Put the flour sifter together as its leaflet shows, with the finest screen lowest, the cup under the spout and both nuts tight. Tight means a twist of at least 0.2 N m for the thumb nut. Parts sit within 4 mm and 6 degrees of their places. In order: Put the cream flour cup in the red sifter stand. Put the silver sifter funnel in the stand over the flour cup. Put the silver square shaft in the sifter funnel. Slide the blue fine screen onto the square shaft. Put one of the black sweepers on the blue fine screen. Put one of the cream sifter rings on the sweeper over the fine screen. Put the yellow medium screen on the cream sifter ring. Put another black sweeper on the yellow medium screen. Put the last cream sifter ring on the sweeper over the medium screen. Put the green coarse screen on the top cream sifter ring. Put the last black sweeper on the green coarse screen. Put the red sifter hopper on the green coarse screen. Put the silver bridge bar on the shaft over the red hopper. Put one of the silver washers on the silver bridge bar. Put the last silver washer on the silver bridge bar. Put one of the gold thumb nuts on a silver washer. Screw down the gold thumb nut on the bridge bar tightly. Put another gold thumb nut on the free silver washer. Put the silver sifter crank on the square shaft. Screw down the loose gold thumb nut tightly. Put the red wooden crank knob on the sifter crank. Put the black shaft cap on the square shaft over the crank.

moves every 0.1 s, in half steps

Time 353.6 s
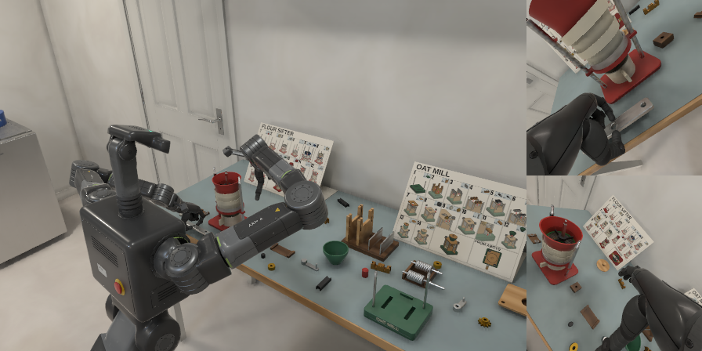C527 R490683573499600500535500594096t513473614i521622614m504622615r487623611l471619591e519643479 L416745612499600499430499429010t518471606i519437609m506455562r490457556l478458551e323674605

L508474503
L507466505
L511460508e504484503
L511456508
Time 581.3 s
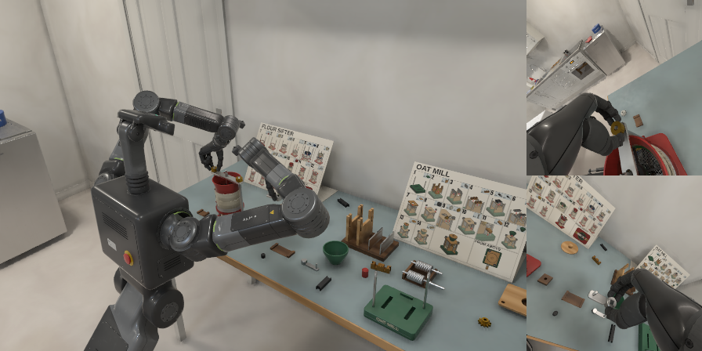C527 R502680557501600500573499568015t516532624i524563625m506562625r490543556l478542551e517641468 L440690634499600501581501441020t516472624i524437625m506436625r490460561l479460555e388619624

L496498499500558500500r500500497l500500498
L496498499500570500500r500500497l500500498
L496498499500578500500
L496498499500582500500t499489497r500499498l500499498e437500516
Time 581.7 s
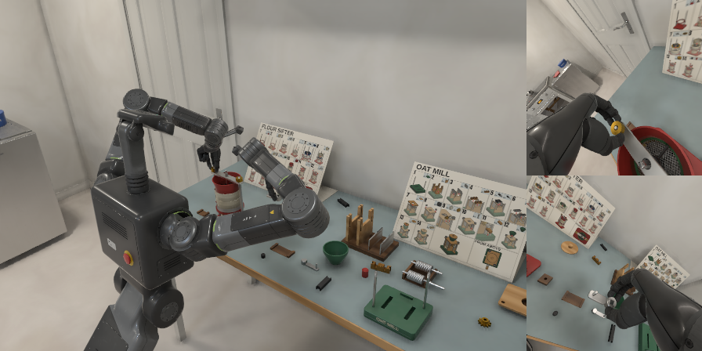C527 R502680557501600500573499568015t516532624i524563625m506562625r490543556l478542551e517641468 L440690634500600501542501409020t516472624i524437625m506437625r491460558l479460553e379618626

L496498499500582500500
Rt500512497 L496498501500582500500
L496498501500580498500r499499499l500499499e419522526
L496498501500580498500
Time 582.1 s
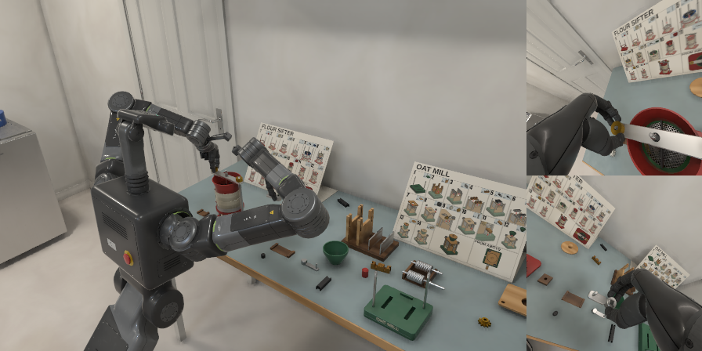C527 R502680557501600500573499568015t515532624i524563625m506562625r490543556l478542551e517641468 L440690634501600501484501401020t516472624i524437625m506437625r490459557l479459552e364620630

L496498501500580500500
L498498502500580500500t498489497r500499499e418548521
L498498502498580500500
L498498502498580500500
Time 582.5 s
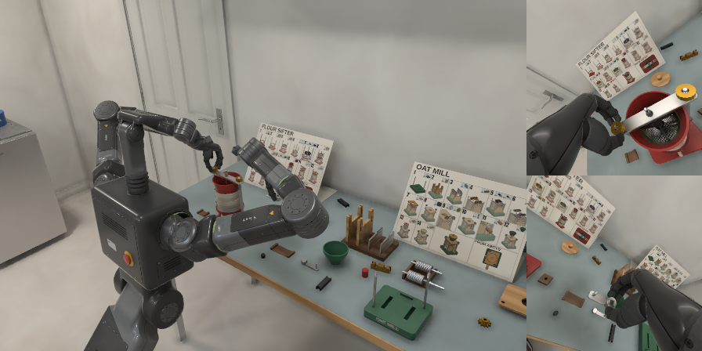C527 R502680557502600500573499568015t515532624i524563625m506562625r490543556l478542551e517642468 L440690634500600500432501427020t515472624i524437625m506437625r490458556l478458551e347630634

L498498502498582500500e439552515
L498498502500582498500
L498498502498580498500
L498498502498580500500
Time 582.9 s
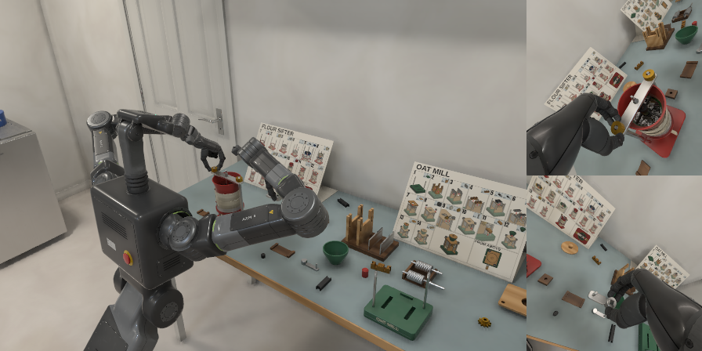C527 R502680557502600500573499568015t515532624i524563625m506562625r490543556l478542551e517641468 L439690635501600500403501477020t515471624i524437625m506436625r490458556l478458551e337640637

L498498502498582500500
L500498502498582500500e512528514
L500498502498580500500
L500498502498580500500
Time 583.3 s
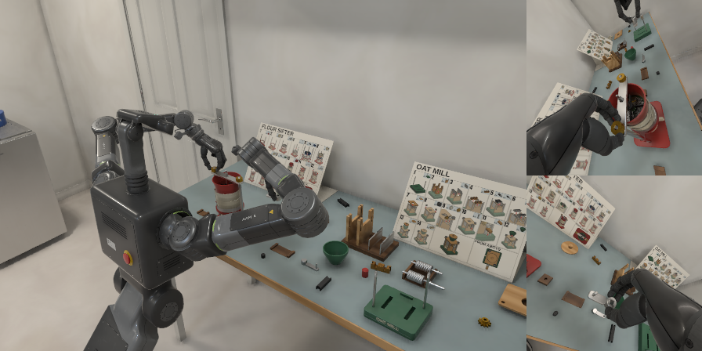C527 R502680557502600500573499568015t515532624i524563625m506562625r490543556l478542551e517641468 L439690635501600500406501534020t515471624i524437625m506436625r490458556l478458551e339646640

L500498502498574500500
L500498502498564502500e547506511
L500498502498548502500
L500498500498536502500
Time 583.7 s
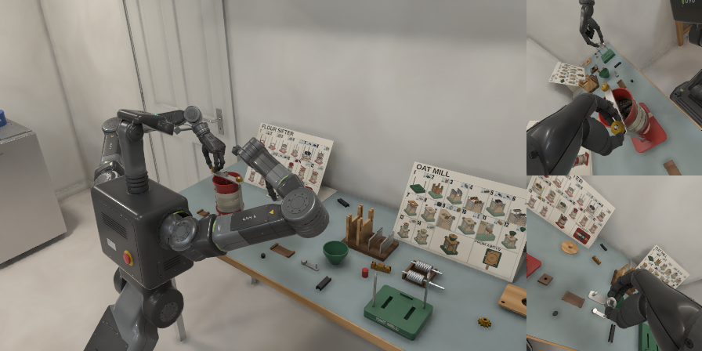C527 R502680557502600500573499568015t515532624i524563625m506562625r490543556l478542551e517641468 L440690635501600500428501570019t515471624i524436625m506436625r490458556l478458551e348648643

L500498500498522500500
hold
Rt500512496i500495499m499495498
hold
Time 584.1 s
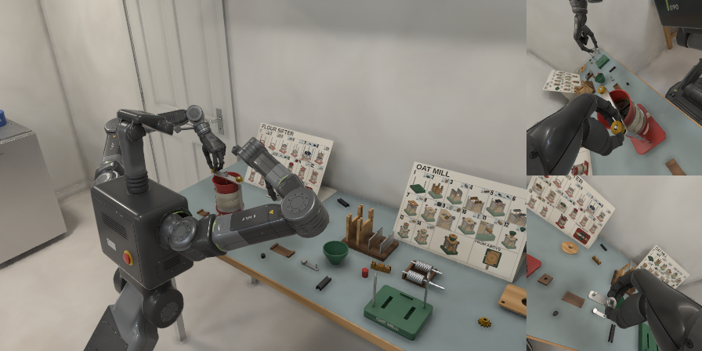C527 R502680557502600500573499568015t515533624i524563625m506562625r490543556l478542551e517641468 L440690635501600499433501574019t515471624i524436625m506436625r490458556l478458551e350649643

hold
Lt499494499i499504499m500503499
Lt500499500i500501500m500501500
Lt500501500i500499500m500499500
Lt500501500i500498500m500498500
L498498500t500502500i500498500m500498500
Lt500502500i500498500m500497500
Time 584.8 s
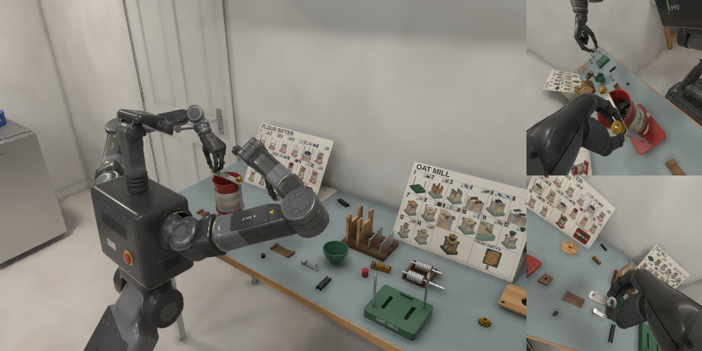C527 R502680557502600500573499568014t515533624i525563625m505562625r490543556l478542551e517641468 L440690635501600499433501574024t515473624i524434625m506434625r490458556l478458551e350649643

Lt500504500i500495500m500495500r500501502l500501501
Lr500503503l500502504
Li499497500r500502506l500501503
Lr500501504l501501505
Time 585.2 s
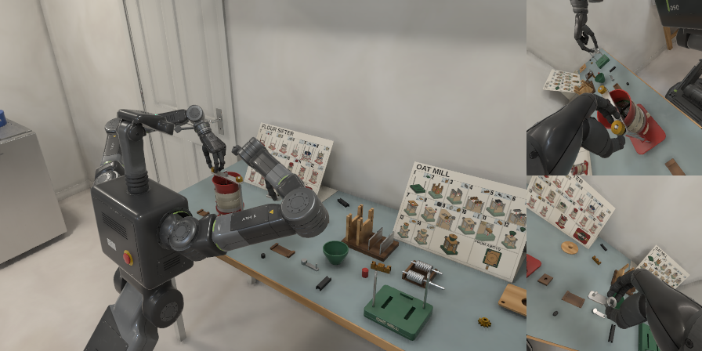C527 R502680557502600500573499568014t515533624i525563625m505562625r490543556l478542551e517641468 L440690635501600499433501574032t515476624i524429625m506430625r490460560l478460554e350649643

L498498498500496500500r500500503
L500498498500484500500r500500502l501501504
L500498500500470500500r500500502
L498498498500454500500r500500502l500500502e463490490
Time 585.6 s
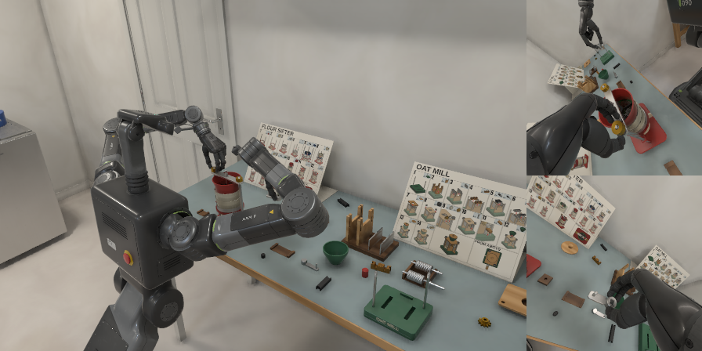C527 R502680557502600500573499568014t515533624i525563625m505562625r490543556l478542551e517641468 L440690635500600499425501566032t515477624i524429625m506429625r490460563l479461558e348649643

Rt502511497 L496498497502436500500r500500502l500500501
L496498497502422500500r500500502
L498498498500414500500
L498498498498412500500e469468481
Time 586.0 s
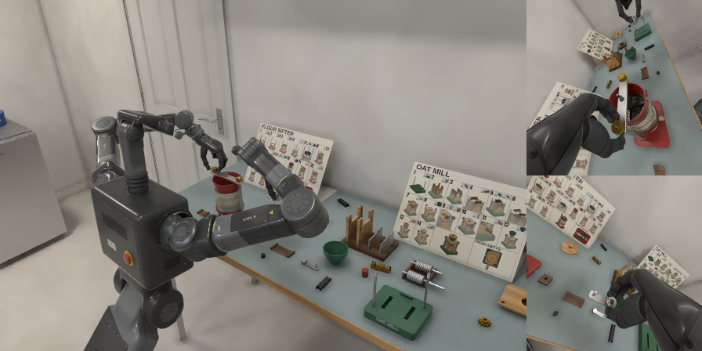C527 R502680557502600500573499568015t516533624i525563625m505562625r490543556l478542551e517642468 L439690635500600500402500520032t515477624i524429625m506429625r490460566l479461559e339646640

L500498498500414498500
Ri498493498 L501496496500414498500
L501498496500412500500
L500498498500408500500e541462494
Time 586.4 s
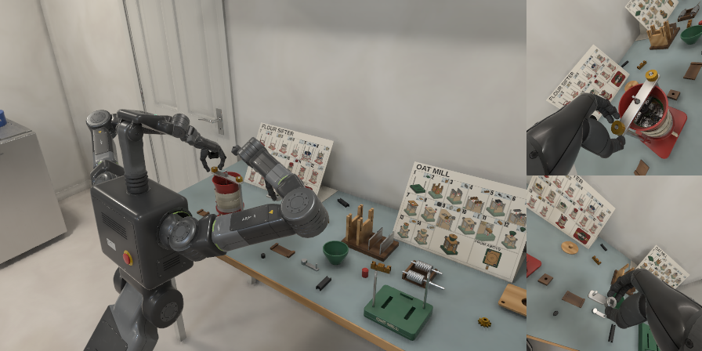C527 R502680557502600500573499568015t516533624i524563625m505562625r490543556l478542551e517641468 L439690635501600500409501458032t515477624i524429625m506429625r490460566l479461559e338638636

L500498500500404500500
L500498500500402500500
L500498498500402500500e593436478
L500498498500402502500
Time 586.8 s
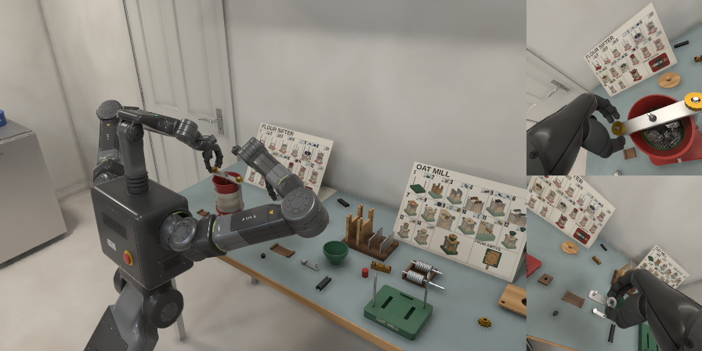C527 R502680557502600500573499568015t516533624i524563625m505562625r490543556l478542551e517641468 L440690635502600500456501410032t515477624i524429625m506429625r490460566l479461559e352627634

L500498498500400502500
L500500498500402502500e602464470
L498500498500402502500e597470465
L498500500500402502500e589476463
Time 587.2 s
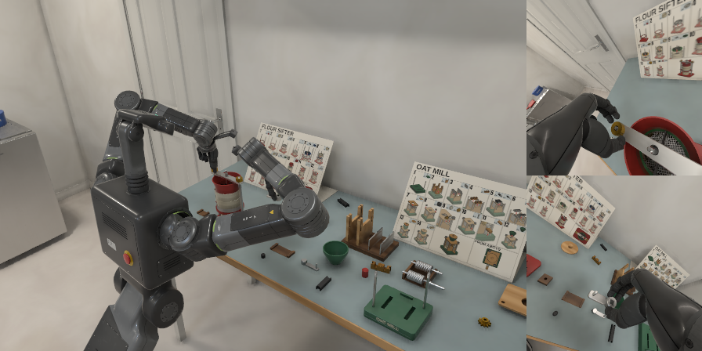C527 R502680557502600500573499568015t516533624i524563625m505562625r490543556l478542551e517641468 L440690635501600501525501403032t515477624i524429625m506429625r490460566l479461559e372619628

L498500498500400502500
L500498498500410500500
Rt500511496 L498498500500424500500e551508486
L498498500500440500500
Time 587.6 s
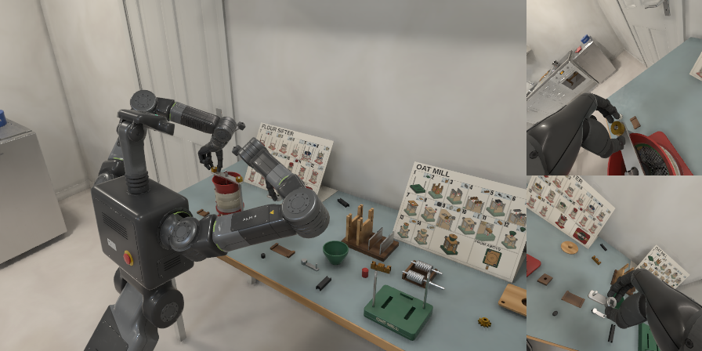C527 R502680557502600500573499568015t516533624i524563625m505562625r490543556l478542551e517641468 L440690634500600502578501438032t515477624i524429625m506429625r490460566l479461559e386619624

L498498500500456500500
L498498500500474500500
hold
hold
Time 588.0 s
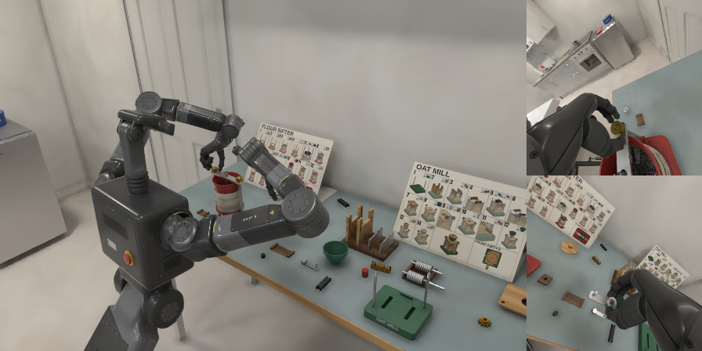C527 R502680557502600500573499568015t515533624i524563625m505562625r490543556l478542551e517642468 L441690635499600502590502457032t515477624i524429625m506429625r490460566l479461559e390620624

Li500501500m500501500
Lt500496500i500505500m500505500
Li500505500
Lt500496500i500505500m500505500
Lt500496500i500506500m500505500
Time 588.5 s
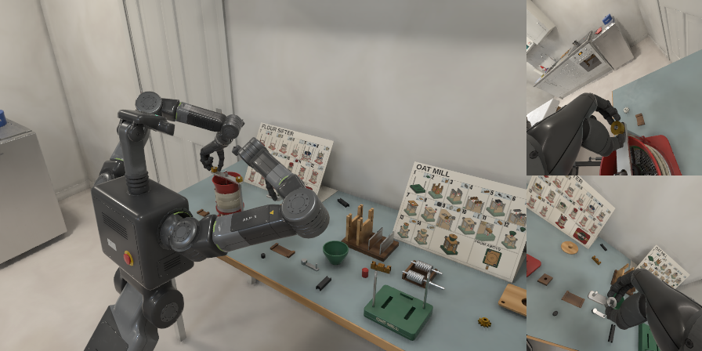C527 R502680557501600500573499568015t515533624i524563625m505562625r490543556l478542551e517642468 L441690634499600502590502456024t515473624i524434626m506434626r490460566l479461559e390620624

Li500505500m500505500
Lt500499500i500501499m500500499
L498500500498506500500t500497499i500502499m500502499
L498500500498516500500t500492498i499504499m500504498r500499498l500500498
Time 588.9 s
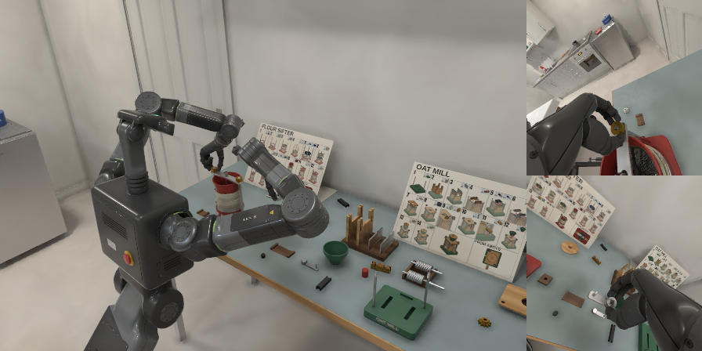C527 R502680557502600500573499568015t515533624i524563625m505562625r490543556l478542551e517642468 L440690635499600501589501455022t515472624i524436625m506435625r490460566l479461559e390620624

L496498499500532500500t501489497i499506499m500506498r500500497
L496498499500546500500l501500497
L496498499500558500500t500489497i499507498m500506498r500500497
L496498499500570498500r500500497l501499497e456488507
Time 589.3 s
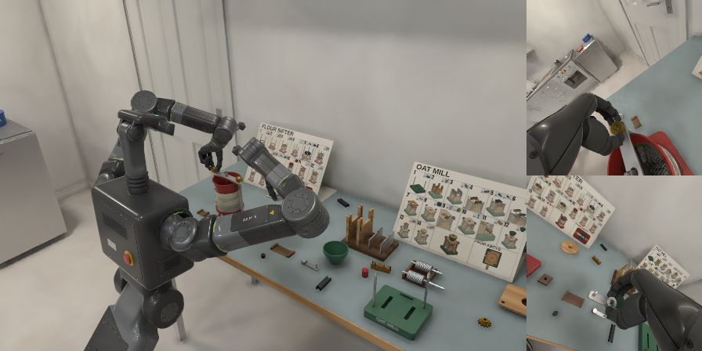C527 R502680557501600500573499568015t515533624i524563625m505562625r490543556l478542551e517642468 L440690634499600501571501430019t516471624i524437626m506436625r490460563l479461557e385619625

L496498499500578498500
L496498499500582500500i499506498r500500497l500500498
L498498500500580500500l500500498
L498498502500580500500e428512521
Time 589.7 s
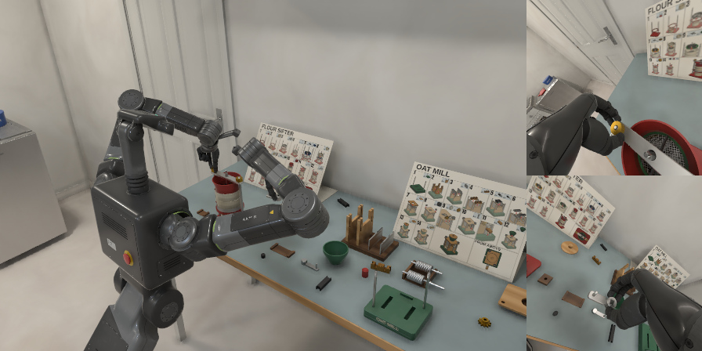C527 R502680557501600500573499568015t515533624i524563625m505562625r490543556l478542551e517641468 L440690634500600501522501402019t516471624i524437625m506437625r490460559l479460554e372619628

L498498502500580500500r500499498l500499498
L496498501500582500500
L496498501500580500500e415540525
L496498501500580500500r499499499l500499499
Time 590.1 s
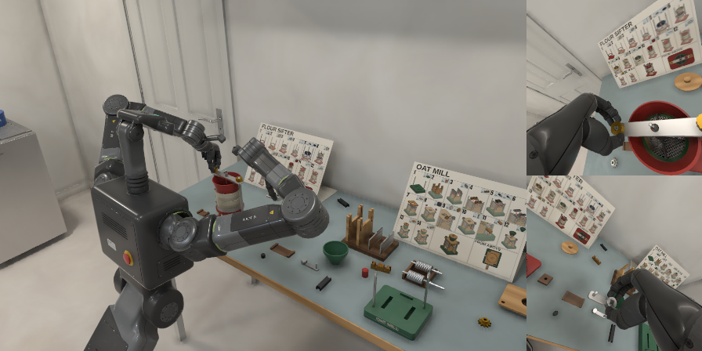C527 R502680557501600500573499568015t515533624i524563625m505562625r490543556l478542551e517642468 L440690634500600501464501407019t516472624i524437625m506437625r490459558l479459552e356625633

L498498502500582500500
L498498502498582498500e426552517
L498498502498580498500t499489497r500499499
L498498502500580500500
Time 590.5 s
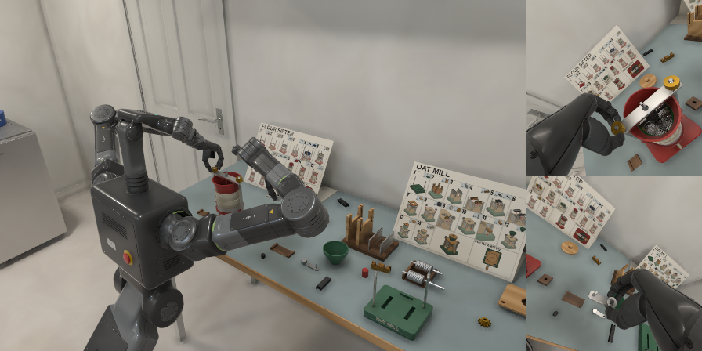C527 R502680557502600500573499568015t515533624i524563625m505562625r490543556l478542551e517641468 L440690635501600500418501443019t516471624i524437625m506437625r490458557l478459551e341635636

L498498502500580500500
L498498502498580500500
L498498502498582500500
L500498502498582500500
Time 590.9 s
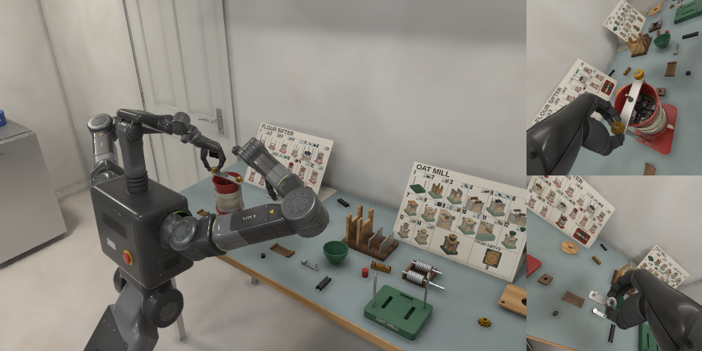C527 R502680557502600500573499568015t515533624i524563625m505562625r490543556l478542551e517641468 L439690635501600500400501498019t516471624i524437625m506437625r490458556l478459551e337644639

L500498502498580500500e526520514
L500498502498580502500
L500498500498576502500
L500498500498566500500
